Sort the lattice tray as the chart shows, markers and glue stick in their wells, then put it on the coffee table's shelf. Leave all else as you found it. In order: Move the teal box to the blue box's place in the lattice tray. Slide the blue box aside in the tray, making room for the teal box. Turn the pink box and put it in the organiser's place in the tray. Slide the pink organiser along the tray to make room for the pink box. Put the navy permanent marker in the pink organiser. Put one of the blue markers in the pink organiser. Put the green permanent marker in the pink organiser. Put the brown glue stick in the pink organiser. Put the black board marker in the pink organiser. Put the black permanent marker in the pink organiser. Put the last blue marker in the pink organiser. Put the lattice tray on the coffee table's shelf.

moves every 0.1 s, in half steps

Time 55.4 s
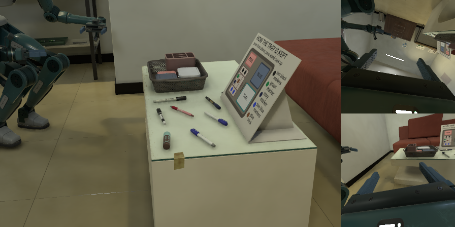C523 R349610707593508535535487407110e230589717 L382607812490507401599507491110e314587869

hold
B501499501
B504497503
B508493506
B512489509
B516486512
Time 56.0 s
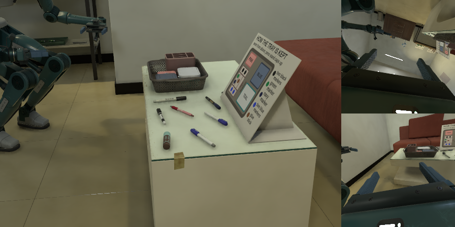C523 R353610705593508536537487408110e233589713 L383607810492507401599507492110e315587866

B521483515
B525480518
B528477520
B530474523
B533472525
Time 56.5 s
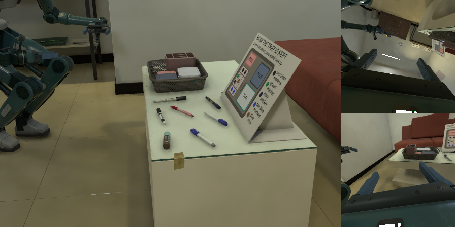C523 R367610695590508543543487411110e247589695 L390607802499507400600507499110e318587854

B536470527
B539468529
B541466530
B543465531
B544464532
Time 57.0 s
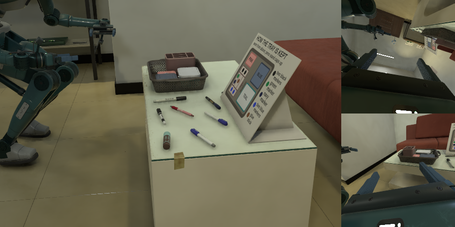C523 R388610683586508551552487415110e272589669 L400607792508507401599507509110e324587835

B545463534
B546462534
B546462534
B546462534
B546463534
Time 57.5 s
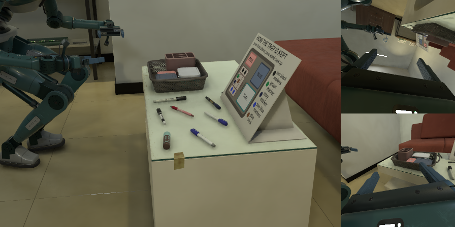C523 R417610672578508562562487423110e303589643 L415607781521507402597507521110e334587814

B545463533
B543464532
B542466531
B540467529
B538469528
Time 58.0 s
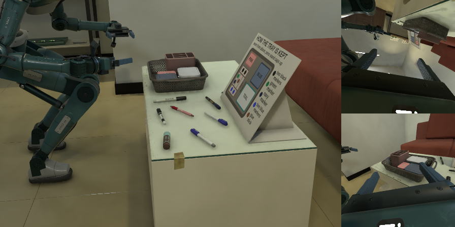C523 R448610664570508571572487432110e336589622 L432607772534507406594507534110e346587795

B535471526
B532474524
B528476521
B525479519
B521482516
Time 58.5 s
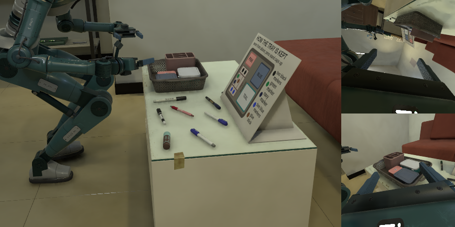C523 R469610660563508577577487438110e361589609 L443607767542507409590507542110e356587783

B518485513
B514488510
B510491507
B506495505
hold
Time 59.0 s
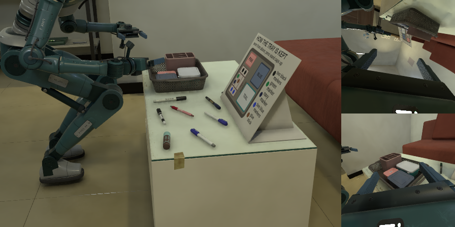C523 R477610660560508579580487441110e371589604 L448607765545508411589507545110e361587778

hold
hold
hold
R513496507495504509460 L507494490510504501493
R527494512488510519460 L514486480520506505500
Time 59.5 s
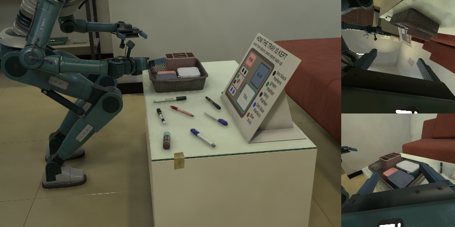C523 R478610660561511579579488440107e372589603 L449607765544510411589506544106e361587778

R536490515486512523460e534498458 L518482476524508506500
R536488515485514524460e539504476 L519482477527508506500
R536484518485514524461e536516512 L521480475530510506500
R540484519485516527500e532532556 L521478473531510508500
R540488519482518530500e536540584 L522480471531510508500
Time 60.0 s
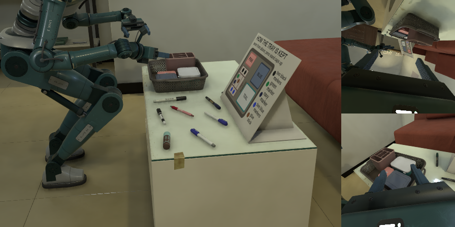C523 R488606665565534568573496432062e382592603 L454602758535536413593501537103e363583785

R539488517480520530500 L522478471531512508500
R534486519481518529500 L523476473533512506500
R530486523482518530500e570520569 L522476474533510506500
R522488524485516527500e570512545 L519480477528508505500
R516486521488512522500e568504510 L515484481523508505500
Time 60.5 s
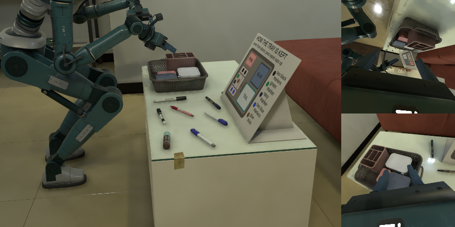C523 R497602671562561550561503421050e397599622 L460596750523562425596497528103e374578793

R510486521489508517500e595490433 L512486484520508505500
R505490515488510519500e618474397 L515484481521508507500
R499494507485514524500e610470439 L519480477527508506500
R490490507484516529500e592476494 L522476477530510506500
R482486505482516530500e577482521 L522476477533510506500
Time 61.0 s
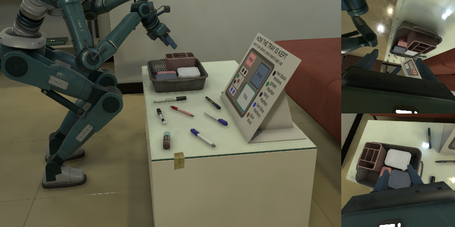C523 R498599675553578534550503414050e423594610 L465591745514579440598497519103e389574795

R475484501482514530500e569482527 L521474475533510506500
R467482499484514529500e563480524 L522474474531512508500
R466484498484514526500e558478520 L521476478528510508500e578464494
R472486498486512523500e548478513 L518480484523508505500e560456504
R480490498490508516500e534480508 L511486491517506502500e538464506
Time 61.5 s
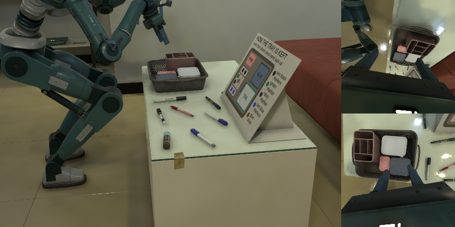C523 R490594675535593515537501407050e439588615 L470585739504593463600500509103e410566794

hold
hold
L500500500
hold
R500502500 L500502500
R500512500e501512501 L500512500e500512500
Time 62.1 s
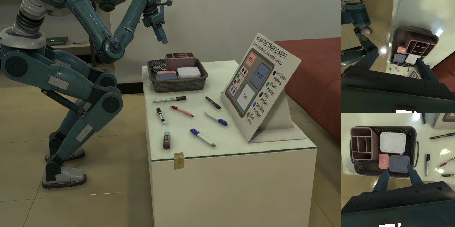C523 R489594674532594513536500407050e441587615 L471584739503594466600500508103e412564794

R500526500e503526503 L500526500e501526501
R500540500e501538501 L500540500e500540500
R500548500e499542499 L500548500e497544500
R500552500e497544497 L500552500e497546500
R500550500e499544499 L500550500e499546499
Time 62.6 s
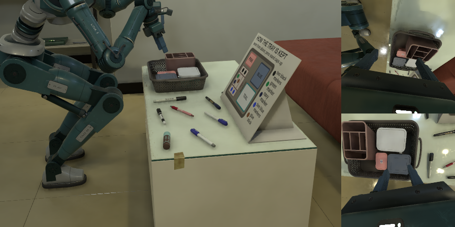C523 R489605674532594513536500407050e441597615 L471595739503594466600500508103e412574794

R500544500e501542501 L500544500e500544500
R500544500e501542501 L500542500e500542500
R500544500e500542500 L500544500e500542500
R500540500e501542501 L500542500e501542499
R500540500e503542503 L500540500e501542499
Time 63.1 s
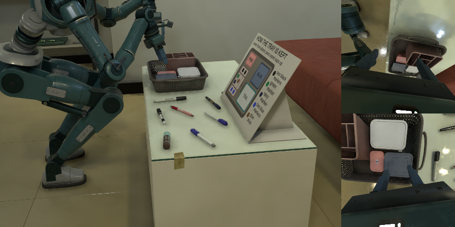C523 R489617674532594513536500407050e441609614 L471607739503594466600500508103e411586794

R500542500e500542503 L500542500e501542499
R500538500e503540503 L500538500e501540499
R500526500e507536507 L500526500e506534500
R500512500 L500512500
R500502500 L500502500
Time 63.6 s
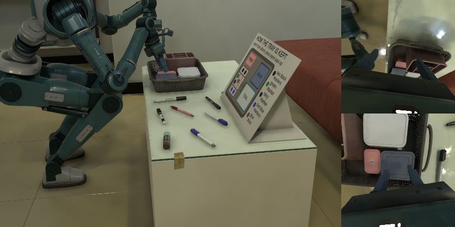C523 R489625674532594513536500407050e441619615 L471615739503594466600500508103e412595794

hold
hold
hold
R500504500
R503516503499500501500
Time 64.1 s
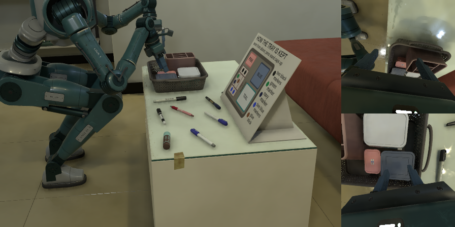C523 R489625674532594513536500407050e441618615 L471615739503594466600500508103e412595794

R506530508499502501500
R507538510
R506536508500502500500
R504524504
R503512503
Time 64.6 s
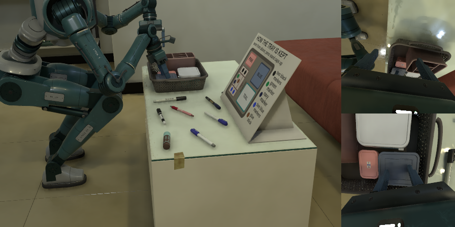C523 R491633676532594511534500406050e439619615 L471615739503594466600500508103e412595794

hold
R501506501
hold
R500504500
R496504499
R490506499
R487506499
R487508499500502503500
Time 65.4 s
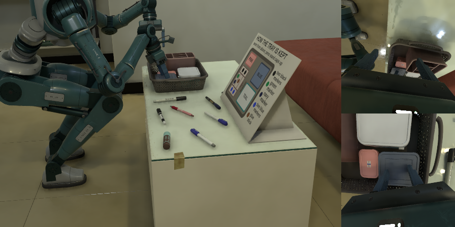C523 R490633676533594512534500406050e439620614 L471615739503594466600500508103e412595794

R490508499
hold
hold
R496482499500502503500e522488494
R494458497502508504500e542474490
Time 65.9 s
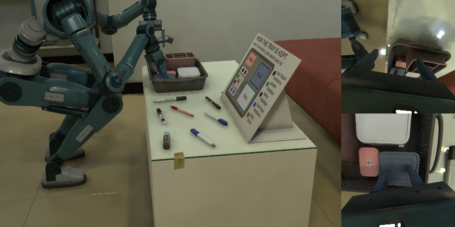C523 R488632676532594511533500406050e440619614 L471616739503594466600500508103e412595794

R497458492504520507500e539474491
R494478489507528513500e522482494
R494492489507532515500e514488494
R493492490507534513500e513488493 L504500496
R493494490507534513500e515486487 L519494477e525486494
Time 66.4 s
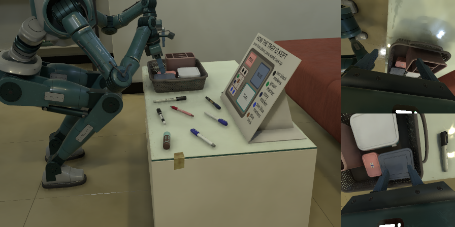C523 R487625674525596510508508401050e447614612 L471615739503594466600500508103e412595794

R493494490509532514500e517482483 L537486455e550478479
R494494489509532514500e516482480 L552482436e568482457
R493494490507532513500e514484483 L560484425
R493494490506532514500e511486486 L565488421
R493492490509532514500e507488487 L566494422
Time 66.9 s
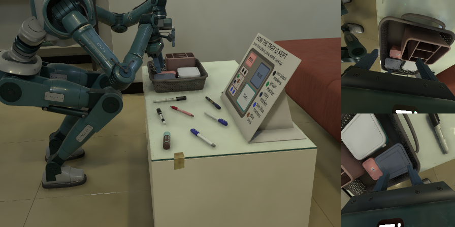C523 R485624671517598510476514404050e450610607 L485612722503594466600500508103e429590782

R494492489509534514500e504490484 L566504422
R493494490507534513500e504492487 L566512422
R493494490507532513500e501494487 L565520423
R493492490509532514500e500496489 L563528425
R494492492509534514500e500492486 L562534426500498500500
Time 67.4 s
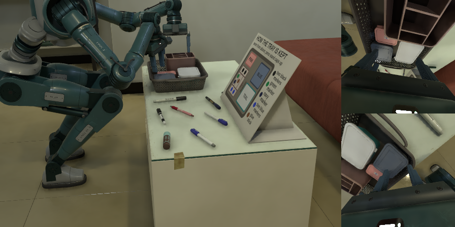C523 R483621668508599515446517418050e451608603 L503616701502594466600500508103e443586761

R494494492506534514500e501490482 L559538429
R493494490507532513500e502486477 L550534442
R493494490509532514500e501486473 L539526457
R494492492509532514500e501486473 L522514477
R494492492507532513500e499484475
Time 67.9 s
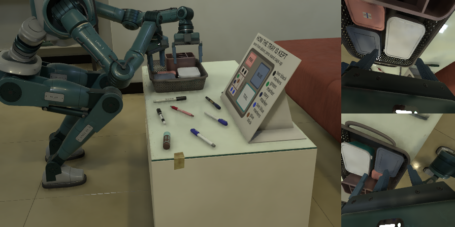C523 R482620666502598520423514437050e451604597 L514623687502594466600501508103e449580743

R494492492507534513500e498484473 L501502501
R494492492509534514500e498482470
R494494492509532514500e496480469
R494492492507532513500e495478468
R494492492507532513500e495478468
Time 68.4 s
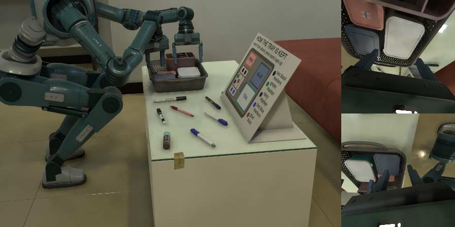C523 R480618664498596527407508465050e450599589 L514623687503594466600500509103e449580743

R494492492507532513500e494480469
R496494493506528511500e492488476
R497494494506520508500
R497498497503510506500
hold
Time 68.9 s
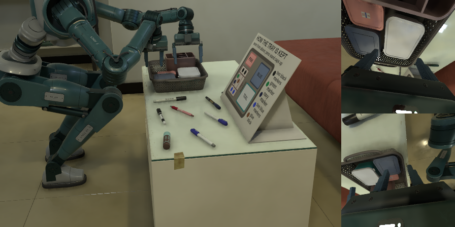C523 R479616662496594534401500490050e449597584 L514623687503594466600500509103e449580743

hold
hold
L500518508500502500500
L500534517
L500540514499502499500
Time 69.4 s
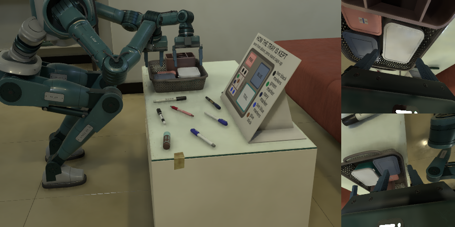C523 R479616662496594534401499490050e449597584 L514628689502594466600500508103e448582744

L502534507
L500532503
L500528500
L499526499
L500524500
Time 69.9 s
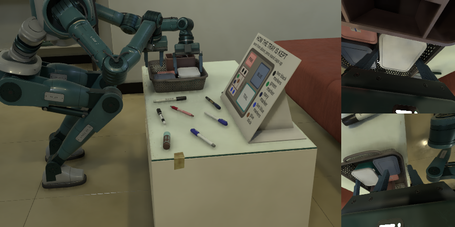C523 R479616662496594534401499490050e449597584 L514636690503594465600500507103e446585744

L501514501
L500504500
L500502500
hold
L500502500501500501486
hold
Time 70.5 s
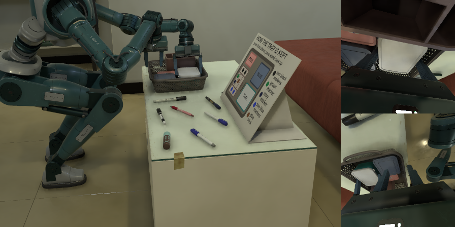C523 R479616662496594534401499490050e449597584 L514637690502594466600500507096e446586743

L500500500
hold
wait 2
L500494500500500500490
L500468500
L500436500
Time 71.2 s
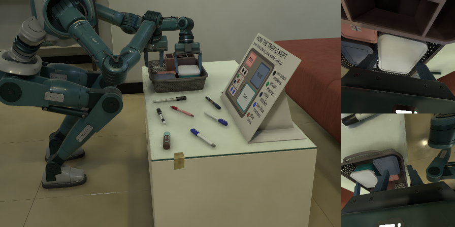C523 R479616662496594534401499490050e449597584 L514634690502594466600500507095e447585743

L500416500
L499410501
L492408506e510464521
L482408513
L468412530
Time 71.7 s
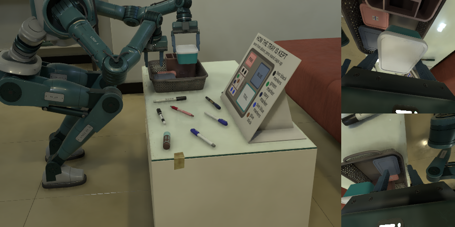C523 R479616662496594534401499490050e449597584 L512608692503594466600500507095e449577748

L453418544
L442426555
R503502503 L436434561499498501500e482492577
R513512518 L432448568e474476597
R525524535500502500500 L427462571e463466608
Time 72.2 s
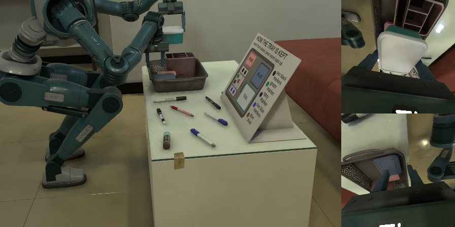C523 R481618665496594534401499490050e449597586 L495590708504594466600499509095e445574768

R532534550 L423486573e450480604
R537538554 L421508574
R532534547 L424532574500498503500
R524526536501502499500 L428548570
R512514520 L434562564
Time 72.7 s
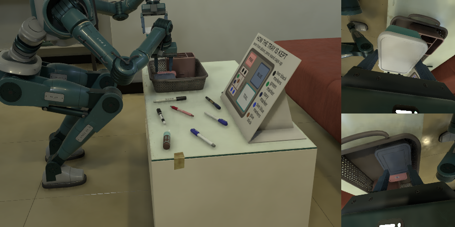C523 R488626676496594534400499491050e454602597 L475596727504594466600499510095e428576792

L441570559
L450562549
L461548538500498500500
L478526520
L493508507
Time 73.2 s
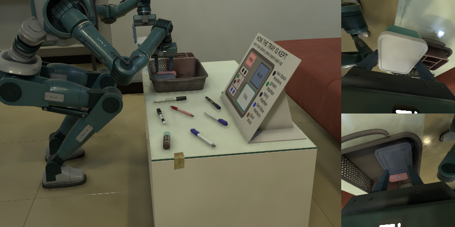C523 R489626676497594534400500491050e454602598 L465608737504594466599500510095e410582803

hold
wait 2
R501508501
R503520503
R503528503
R501530501
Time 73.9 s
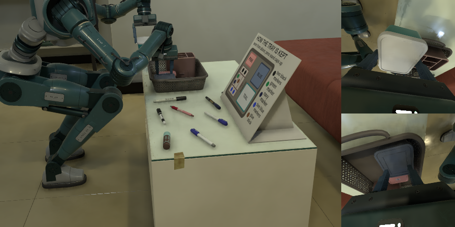C523 R489630677496594534400499491050e453603598 L465608737504594466599500510095e411582803

R501524501
R500514503
R500508503
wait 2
R499506501
R504506501
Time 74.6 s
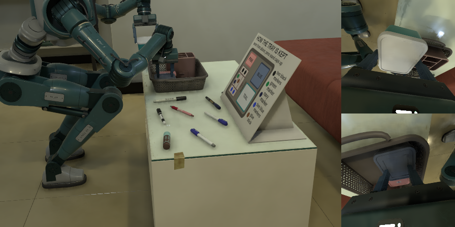C523 R490633677497594534400500491049e452604598 L465608737504594466599500510095e411582803

R514506502
R526506502
R534506502
R540506502
R541506503
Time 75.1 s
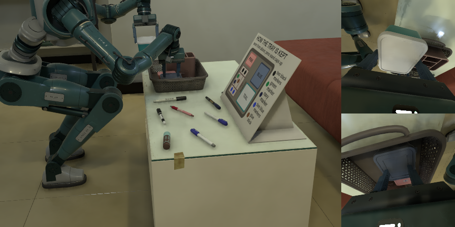C523 R498633678497594534400500491049e455602601 L465608737504594466599500510095e411582803

R543506505
R541506503
R541506503
R541506503
R542506502499502499500
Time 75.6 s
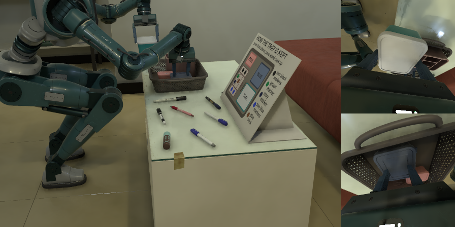C523 R507633679497594535400500491049e460600606 L465608737504594466599500510095e411582803

R542506502
R541506503
R541506503
R533506509
R520506514
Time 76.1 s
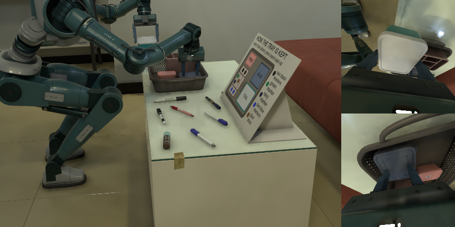C523 R518633680497594534400500492049e464596612 L465608737504594466599500510095e411582803

R509506514500498500500
R504504507
hold
hold
R490476504497500500540
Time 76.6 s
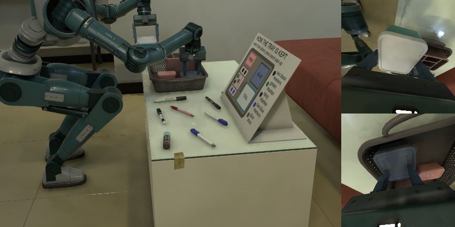C523 R519632682497594534400500491050e465596614 L465608737504594466599500510095e411582803

R475456515494500500540
R447462532490500499540
R422486547486500498537
R409498555484500499500
R411498553484500499500
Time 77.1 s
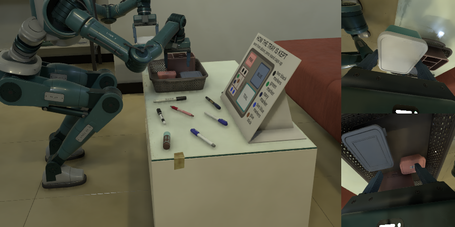C523 R501626693498597523400500491092e466596618 L465608737504594466599500510095e411582803

R425498544486498500500
R443498534489498500500
R469498518
R489500506
hold
